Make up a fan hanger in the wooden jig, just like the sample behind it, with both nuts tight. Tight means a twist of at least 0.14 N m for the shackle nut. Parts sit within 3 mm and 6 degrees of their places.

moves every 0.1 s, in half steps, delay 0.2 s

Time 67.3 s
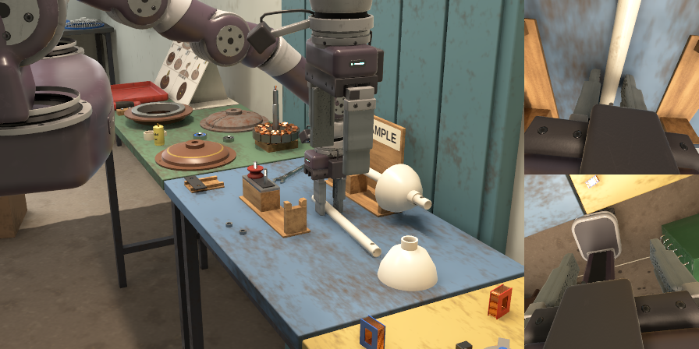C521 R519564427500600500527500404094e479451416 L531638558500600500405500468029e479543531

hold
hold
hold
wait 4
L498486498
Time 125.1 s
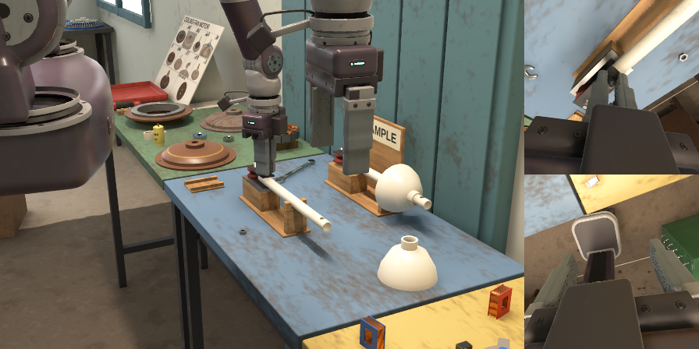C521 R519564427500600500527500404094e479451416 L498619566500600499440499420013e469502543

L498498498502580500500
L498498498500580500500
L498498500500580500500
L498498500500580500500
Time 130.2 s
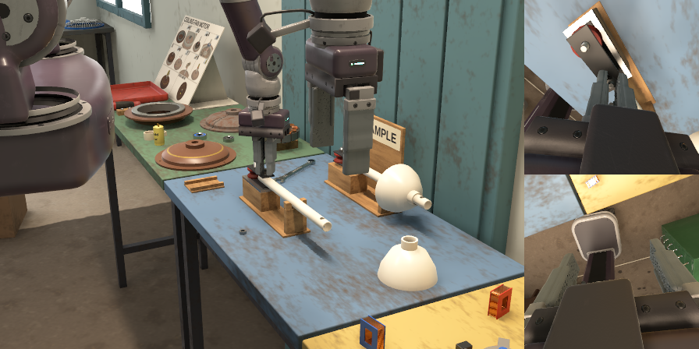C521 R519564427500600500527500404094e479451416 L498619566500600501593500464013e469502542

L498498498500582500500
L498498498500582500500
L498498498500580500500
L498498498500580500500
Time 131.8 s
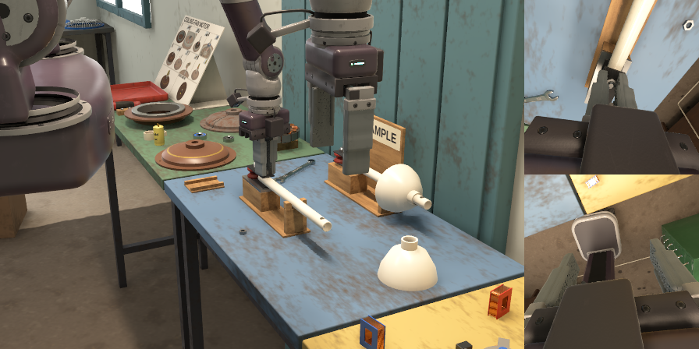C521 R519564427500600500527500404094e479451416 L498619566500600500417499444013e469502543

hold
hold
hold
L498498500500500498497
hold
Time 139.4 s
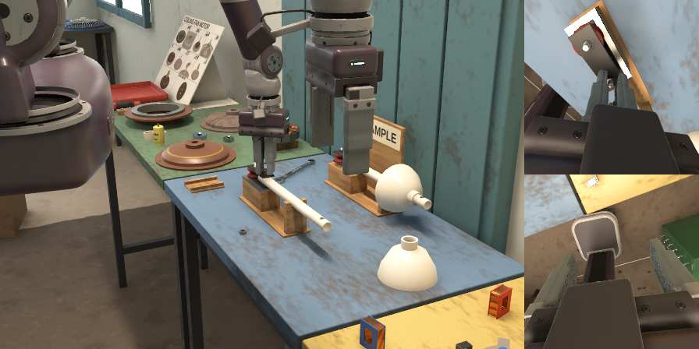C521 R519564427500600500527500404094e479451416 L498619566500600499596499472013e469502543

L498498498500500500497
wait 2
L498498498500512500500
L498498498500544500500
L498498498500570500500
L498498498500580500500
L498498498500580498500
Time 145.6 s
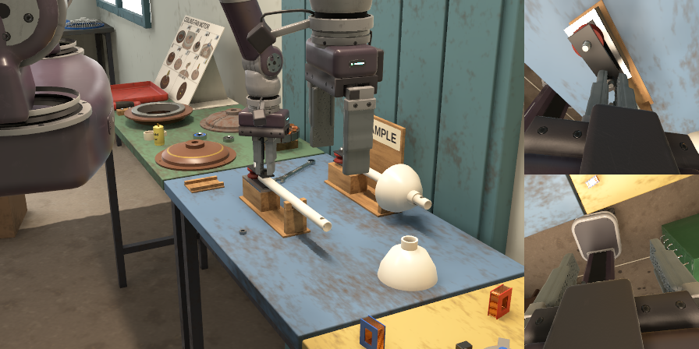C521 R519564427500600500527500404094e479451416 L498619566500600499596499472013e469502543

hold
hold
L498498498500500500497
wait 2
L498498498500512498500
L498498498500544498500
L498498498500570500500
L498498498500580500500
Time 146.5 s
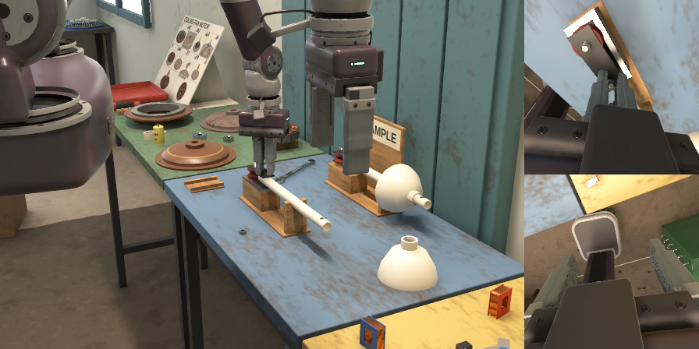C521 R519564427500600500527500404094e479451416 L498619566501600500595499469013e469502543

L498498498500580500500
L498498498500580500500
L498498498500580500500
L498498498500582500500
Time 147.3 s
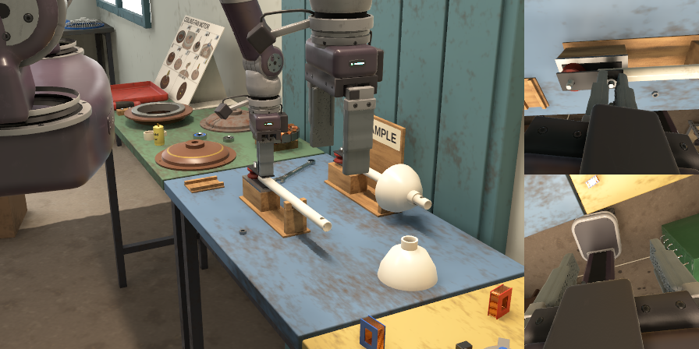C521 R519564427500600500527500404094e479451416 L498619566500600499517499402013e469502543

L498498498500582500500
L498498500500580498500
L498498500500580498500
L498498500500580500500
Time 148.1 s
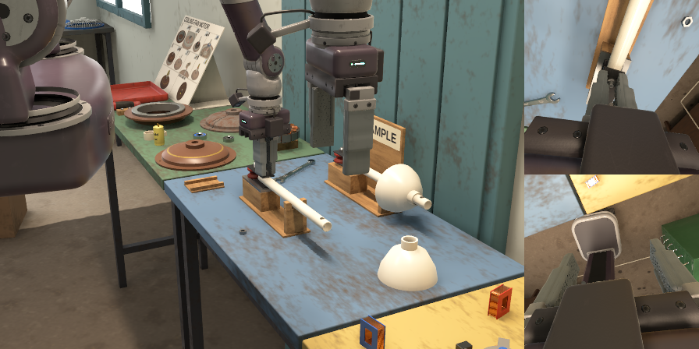C521 R519564427500600500527500404094e479451416 L498619566499600499415499447013e469503543

L498498500500582500500
L498498500500568500500
L498498500500538498500
hold
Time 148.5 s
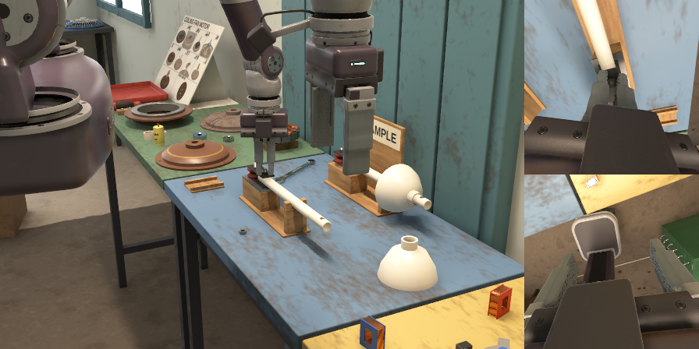C521 R519564427500600500527500404094e479451416 L498619566499600499401499512013e469503543

hold
L498498500500500500514
L498498500500500500509
hold
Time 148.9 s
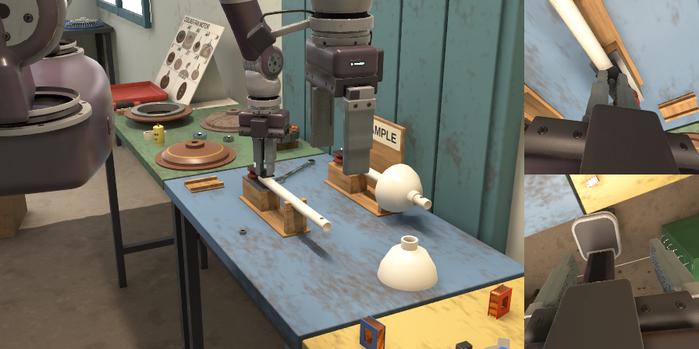C521 R519564427500600500527500404094e479451416 L498619566500600499404500528013e469502543

L498498498
hold
hold
hold
L498498498500482500500
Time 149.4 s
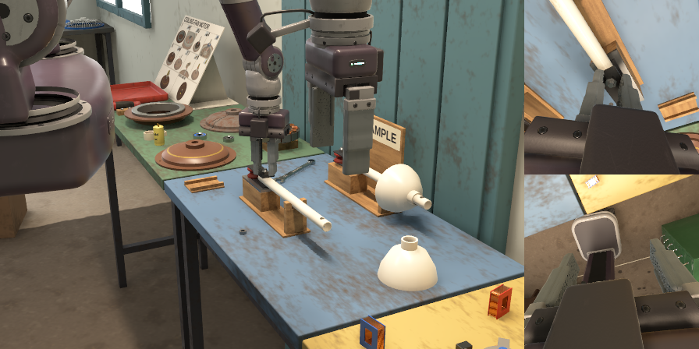C521 R519564427500600500527500404094e479451416 L498619566500600499404500528022e469502543

L498498498500436500500
L498498500500396500500
L498498500500380500500
L498498498500378502500
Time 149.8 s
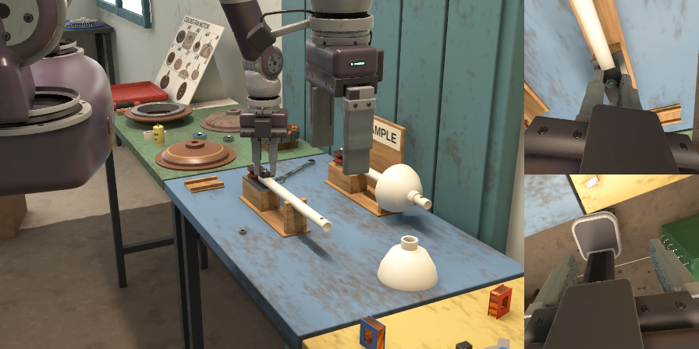C521 R519564427500600500527500404094e479451416 L498619566500600499400500498022e469502543

L498498498500378502500
L500498498500376502500
L500498500500376500500
L498498500500378500500
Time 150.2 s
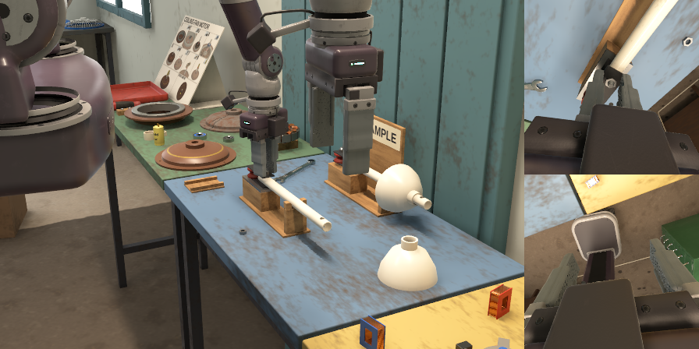C521 R519564427500600500527500404094e479451416 L498619566500600499439499421022e469502543

L498496498500378502500
L498496498500378502500
L498498498500378500500
L498498498500378500500
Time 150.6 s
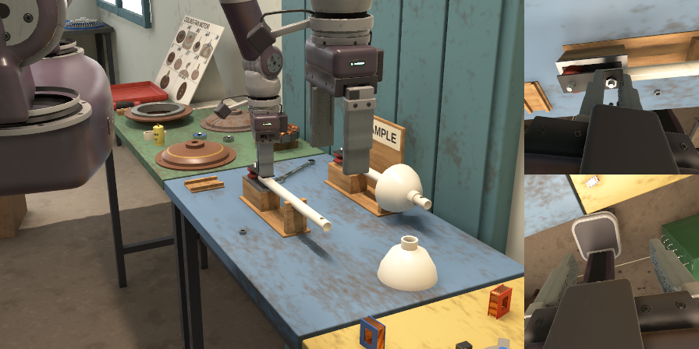C521 R519564427500600500527500404094e479451416 L498619566500600499524499403022e469502543

L498498498500376502500
L498498500500396502500
L498498500500442500500
hold
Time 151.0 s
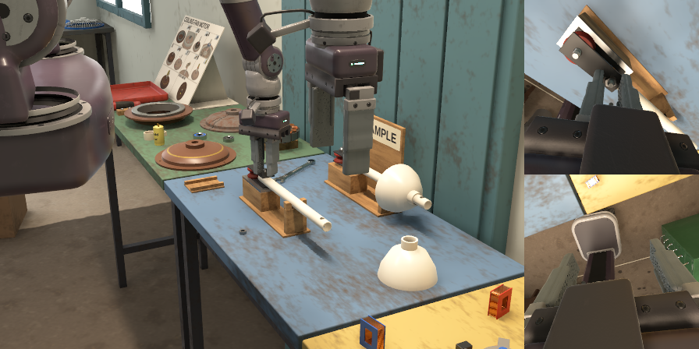C521 R519564427500600500527500404094e479451416 L498619566500600499590500457022e469502543

hold
hold
L498498498
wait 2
L498498498500500500497
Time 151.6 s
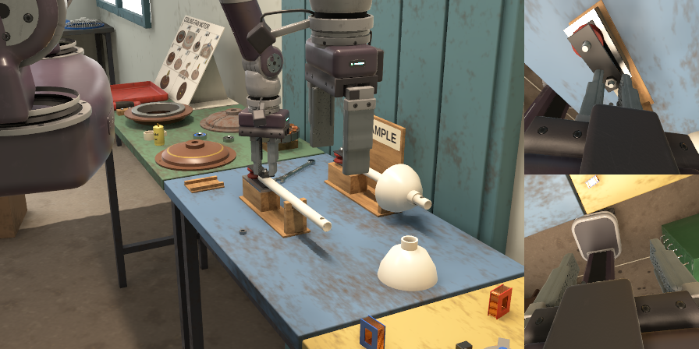C521 R519564427500600500527500404094e479451416 L498619566500600499596499471022e469502543

L498498498500500500497
L498498498500500500497
hold
L498496500502500500497
hold
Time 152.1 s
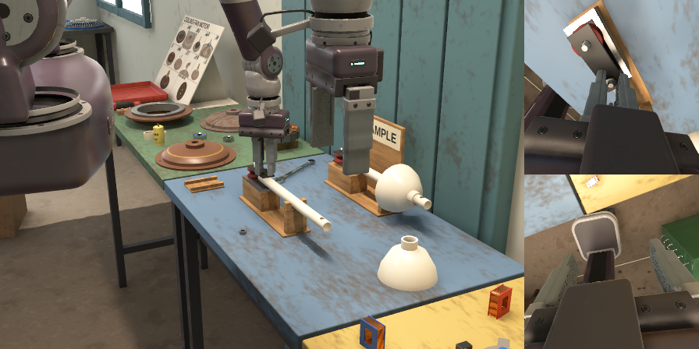C521 R519564427500600500527500404094e479451416 L498619566500600499596500471016e469502543

L498498500500500500497
hold
L498498498500500500497
hold
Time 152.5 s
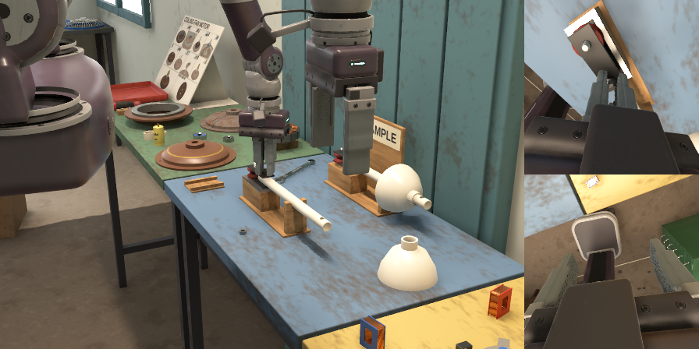C521 R519564427500600500527500404094e479451416 L498619566500600500596500471013e470502543

L498498498500500498497
hold
L498498500500500500500
hold
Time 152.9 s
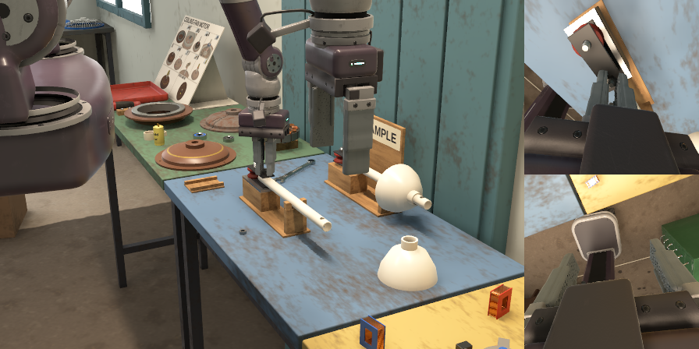C521 R519564427500600500527500404094e479451416 L498619566501600500596499471013e469502543

hold
hold
L498498498500512500500
L498498498500542500500
L498498500500570500500
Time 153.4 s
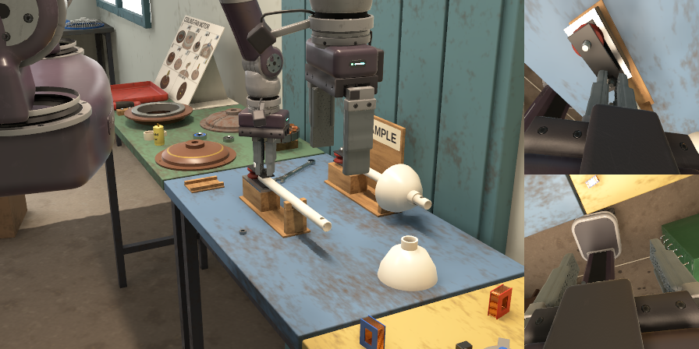C521 R519564427500600500527500404094e479451416 L498619566500600500596500471013e469502543

L498498500500580498500
L498498498500580498500
L498498498500564500506
L498498500500544500500
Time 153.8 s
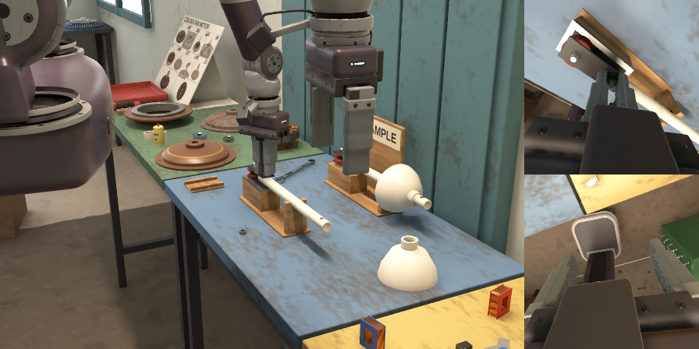C521 R519564427500600500527500404094e479451416 L498619566501600499576499435014e469502543

L498498500500532500500
L498498498502528500500
L498498498502534500500
L498498498500554500500
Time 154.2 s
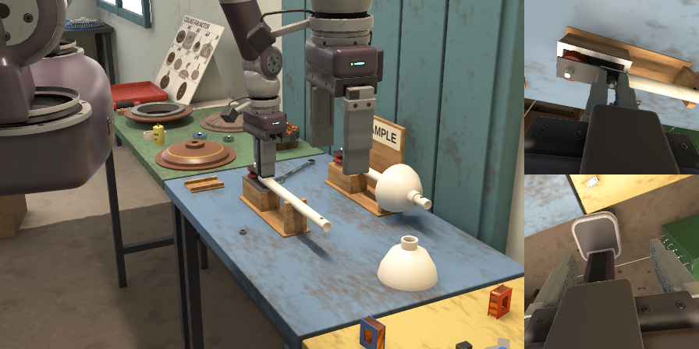C521 R519564427500600500527500404094e479451416 L498619566501600499547499412014e469502543

L498498500498572500500
L498498500500580500500
L500498500500580498500
L500498498500582498500
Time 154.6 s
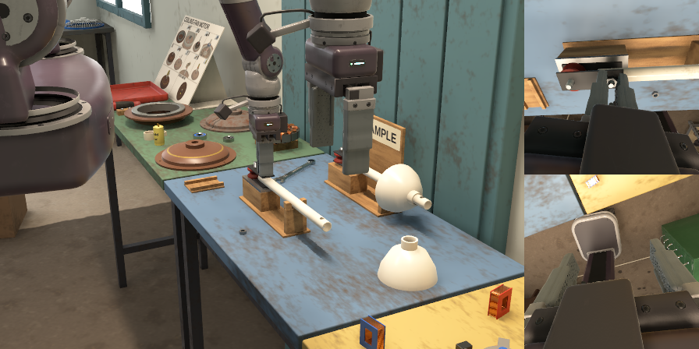C521 R519564427500600500527500404094e479451416 L498619566500600499510499401013e469502543

L498498498500582498500
L498496498500582500500
L498496500500582500506
L498498500500580498500
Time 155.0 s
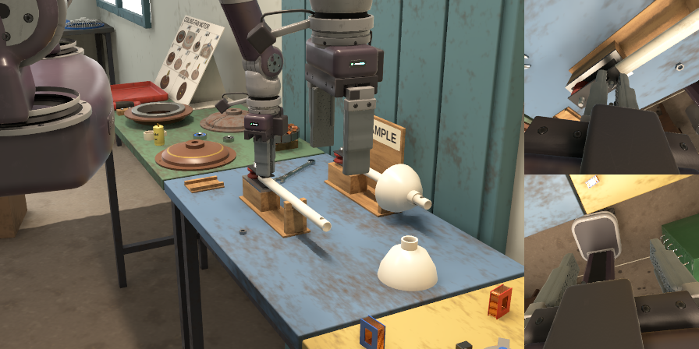C521 R519564427500600500527500404094e479451416 L498619566500600499453499412015e469502543

L498498498500494500500
L498498498500458502506
hold
hold
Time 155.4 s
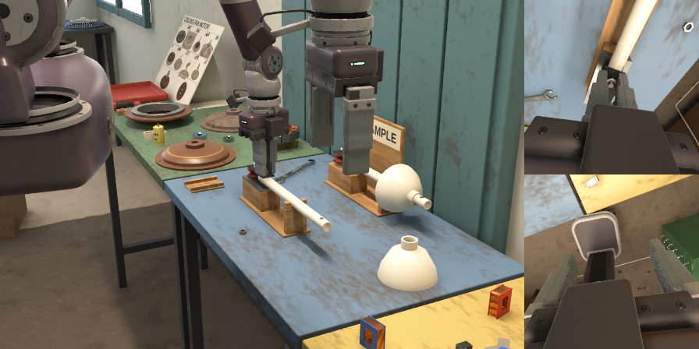C521 R519564427500600500527500404094e479451416 L498619566500600498424499435014e469503543

hold
L498498498500500500514
L498498498500500500508
hold
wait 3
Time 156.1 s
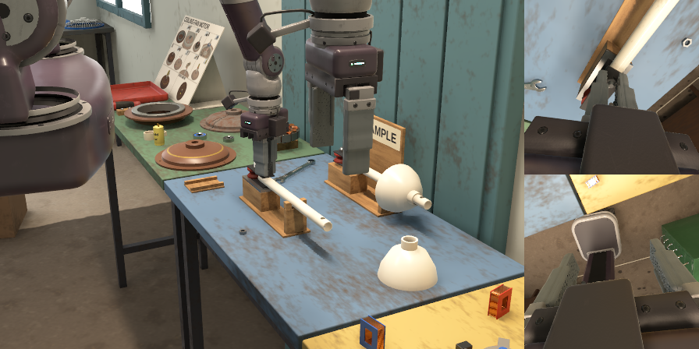C521 R519564427500600500527500404094e479451416 L498619566500600498431498428013e469503543

hold
L498498500500486500500
L498498500500450500500
L498498498500420500500
L498496498500406500500
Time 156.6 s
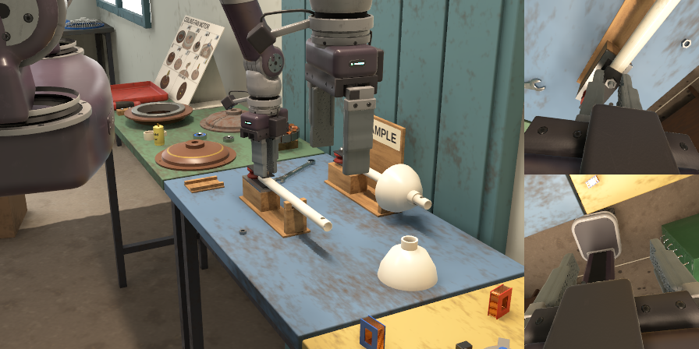C521 R519564427500600500527500404094e479451416 L498619566499600498434498425021e469503543

L500496498500420500500
L500498500500456500500
L498498500500486500500
hold
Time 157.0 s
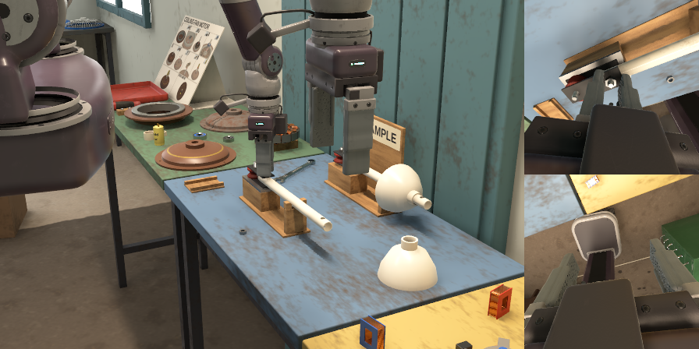C521 R519564427500600500527500404094e479451416 L498619566501600498487498401021e469502543

L498498498
hold
hold
L498498498500500500492
hold
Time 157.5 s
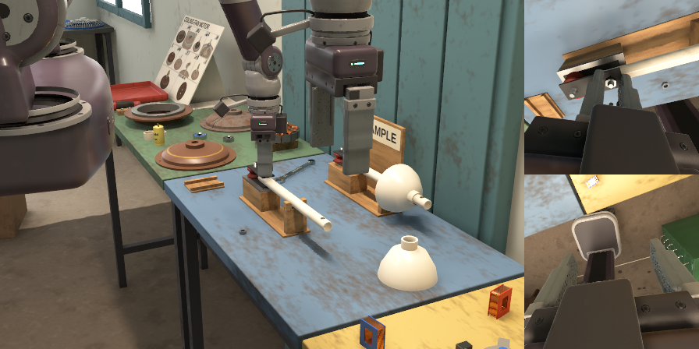C521 R519564427500600500527500404094e479451416 L498619566501600498494498400021e469502543

L498498498500500500494
hold
L498498498500500500495
hold
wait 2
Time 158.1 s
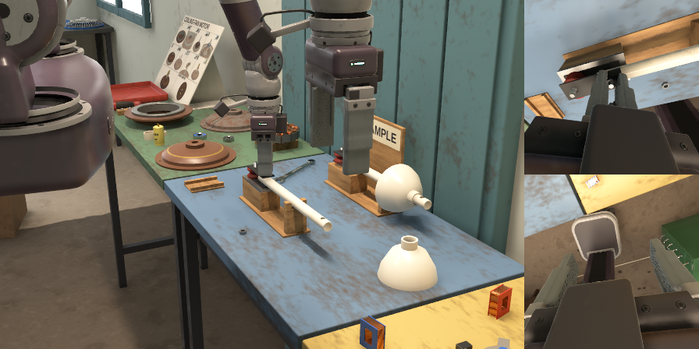C521 R519564427500600500527500404094e479451416 L498619566500600498494498400013e469503543

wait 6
L498498498500504500500
L498498498500512500500
L498498498500520500500
L498498498500524500500
L498498498500524500500
L498498498500518500500
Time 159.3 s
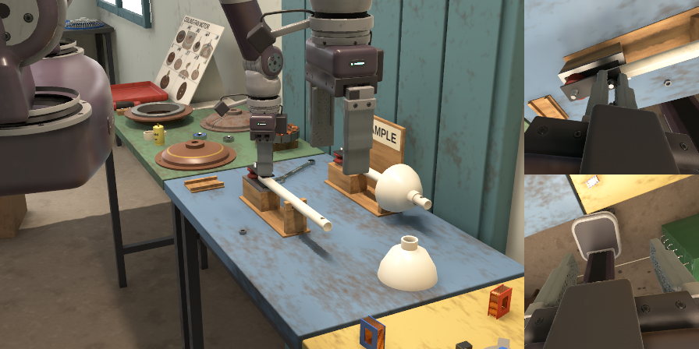C521 R519564427500600500527500404094e479451416 L498619566500600498487498401013e469503543

L498498498500512500500
L498498498500510500500
L498498498500510500500
L498498498500510500500
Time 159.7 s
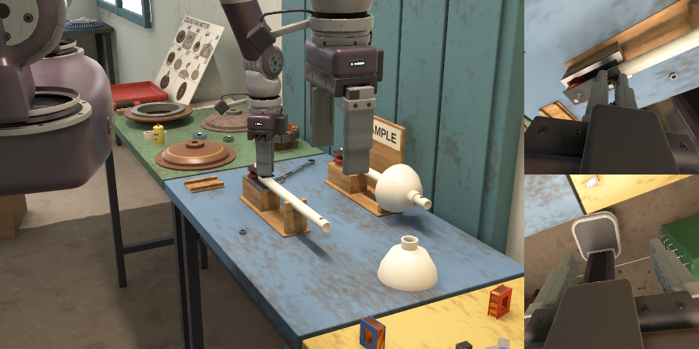C521 R519564427500600500527500404094e479451416 L498619566500600498474498403013e469503543

L498498498500508500500
L498498498500508500500
L498498498500510500500
L498498498500500500500
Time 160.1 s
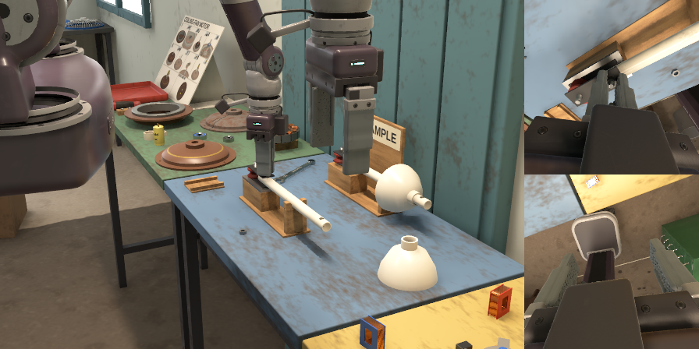C521 R519564427500600500527500404094e479451416 L498619566500600498469498405013e469503543

hold
hold
hold
hold
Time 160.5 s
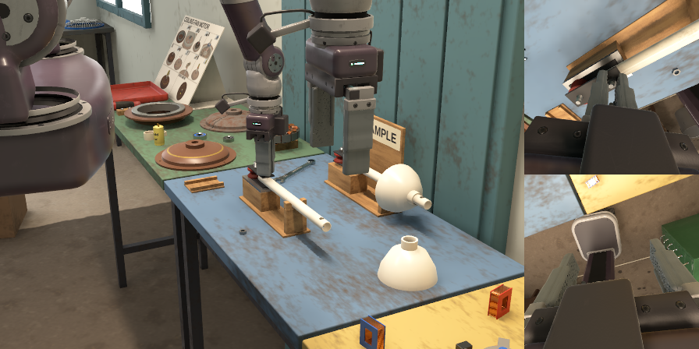C521 R519564427500600500527500404094e479451416 L498619566500600498468498405013e469503543

L498498498500500500515
L498498498500500500508
hold
hold
hold
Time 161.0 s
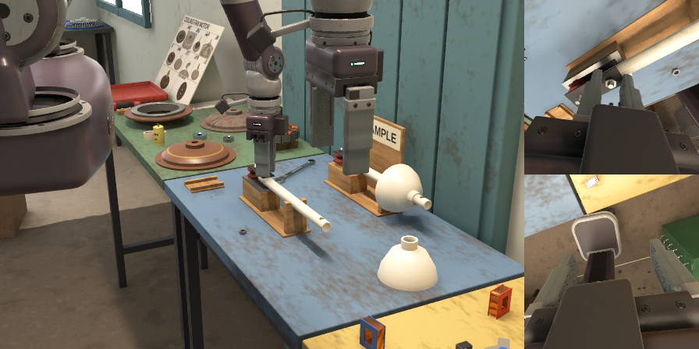C521 R519564427500600500527500404094e479451416 L498619566499600498468498405021e470503543

hold
L498498500500488500500
L498498500500460500500
L498498498500446500500
L498496498500466500500
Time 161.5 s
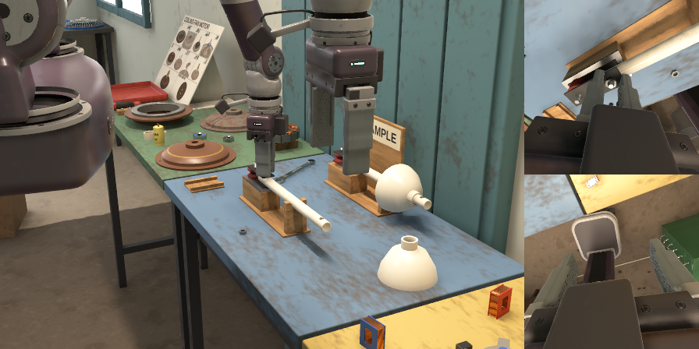C521 R519564427500600500527500404094e479451416 L498619566500600498475498403021e469503543

hold
hold
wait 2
L498498498500500500479
hold
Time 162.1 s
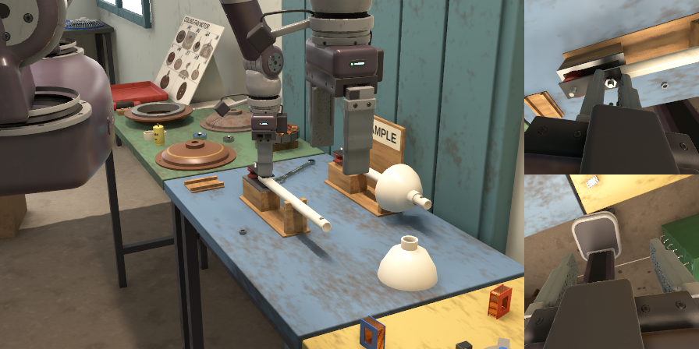C521 R519564427500600500527500404094e479451416 L498619566500600498495498400021e469503543

hold
hold
hold
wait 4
L498498498
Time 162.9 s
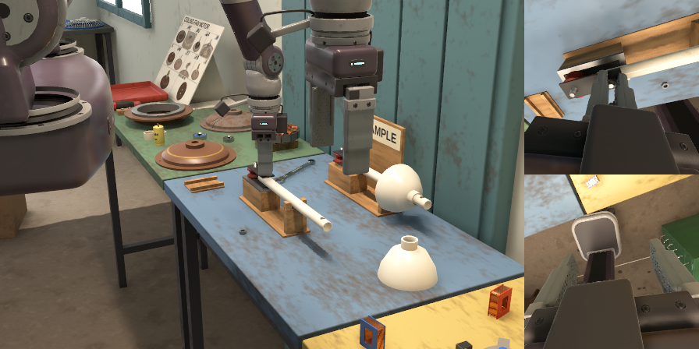C521 R519564427500600500527500404094e479451416 L498619566500600498495498400012e469503543

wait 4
L498498498500502500500
L498498498500510500500
L498498498500518500500
L498498498500522498500
L498498498500522498500
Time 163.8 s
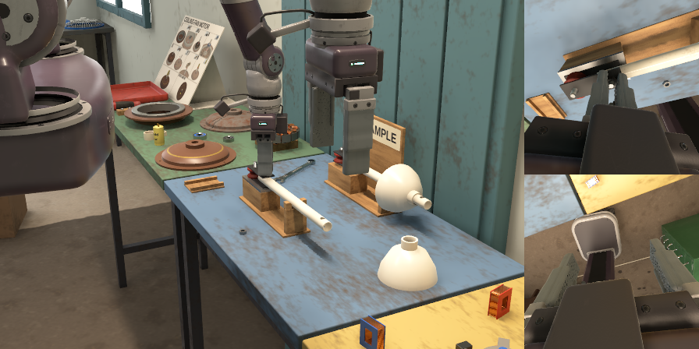C521 R519564427500600500527500404094e479451416 L498619566499600498490498401012e469503543

L498498498500524500500
L498498498500522500500
L498498498500516500500
L498498498500512500500
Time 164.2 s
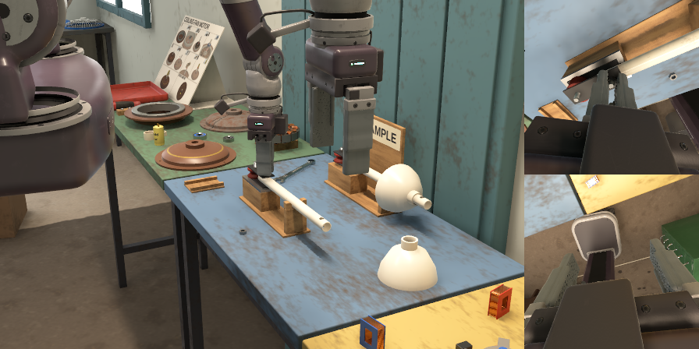C521 R519564427500600500527500404094e479451416 L498619566500600498475498403012e469503543

L498498498500510500500
L498498498500500500500
L498498498500496500500
hold
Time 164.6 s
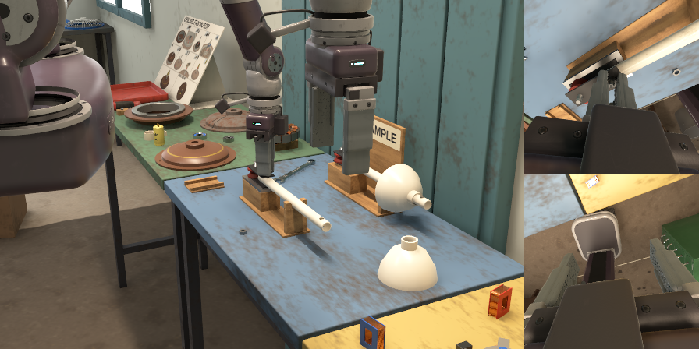C521 R519564427500600500527500404094e479451416 L498619566500600499468499405012e469503543

hold
hold
L498498498500500500515
L498498498500500500509
hold
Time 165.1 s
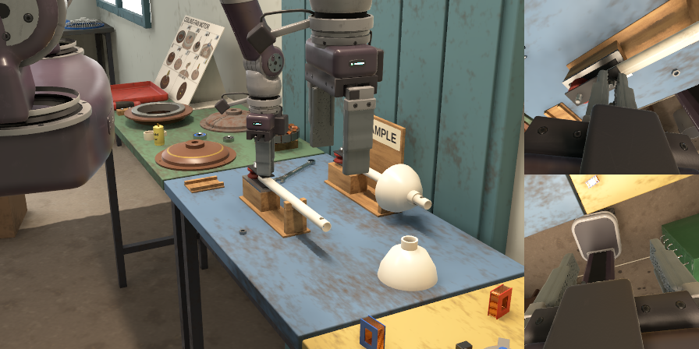C521 R519564427500600500527500404094e479451416 L498619566500600499470499405012e469502543

hold
hold
L498492500
L498484500
L498476498
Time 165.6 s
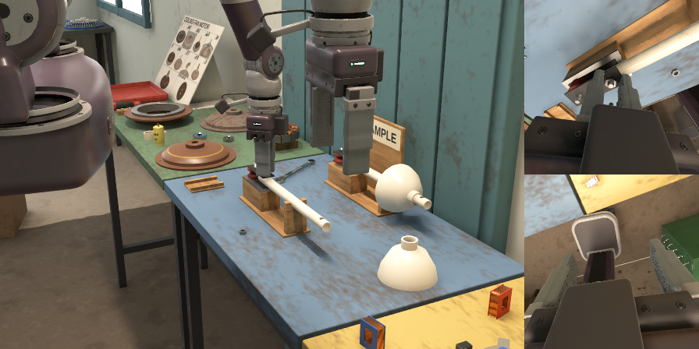C521 R519564427500600500527500404094e479451416 L498619566499600499470498405021e470503543

L499470496500498500500
L496462491500486500500
L490460481500474500500
L485472468500468500500
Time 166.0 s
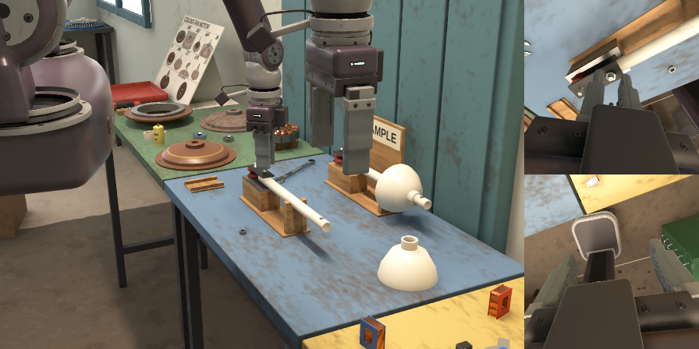C521 R519564427500600500527500404094e479451416 L498614566500600499471499404021e469499542

L481486455500464500500
L478498450500464502500
L479502448500464502500
L479504448500462500500
